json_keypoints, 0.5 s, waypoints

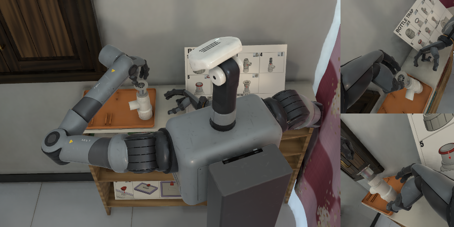R 535 6 95, 20 93 -30, 98 -20 1, 73, tips 17 2 124, 28 91 125, 6 92 125, -13 40 67. L 563 111 251, 1 -2 -100, -64 77 -2, 30, tips 17 -24 123, 26 -70 125, 6 -70 125, -13 -40 67. Base. Camera -551 308 1325, 63 -18 -75, -33 -94 -6
{"right": {"points": [511.0, -105.4, 131.7, 489.2, 15.9, 94.6, 580.1, -3.0, 95.7], "thumb": [16.8, 2.1, 123.6], "index": [27.6, 91.2, 124.7], "middle": [5.6, 91.6, 124.6], "ring": [-13.1, 40.5, 66.6]}, "left": {"points": [560.9, 113.0, 370.9, 546.6, 130.3, 250.4, 578.5, 91.8, 251.5], "thumb": [16.7, -23.8, 123.5], "index": [25.6, -70.2, 124.9], "middle": [5.6, -70.3, 124.7], "ring": [-13.1, -40.3, 66.8]}, "base": [0.0, 0.0, 0.000]}

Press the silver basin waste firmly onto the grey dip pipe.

{"right": {"points": [510.6, -105.6, 131.9, 488.8, 15.7, 94.9, 579.8, -3.2, 96.0], "thumb": [17.0, 2.5, 123.4], "index": [28.1, 90.9, 124.6], "middle": [5.6, 91.8, 124.7], "ring": [-13.2, 40.5, 66.7]}, "left": {"points": [527.7, 119.5, 383.8, 502.2, 150.2, 262.9, 556.1, 85.1, 264.6], "thumb": [16.7, -4.1, 123.5], "index": [27.0, -89.0, 124.9], "middle": [5.6, -89.1, 124.8], "ring": [-13.1, -40.3, 66.9]}}
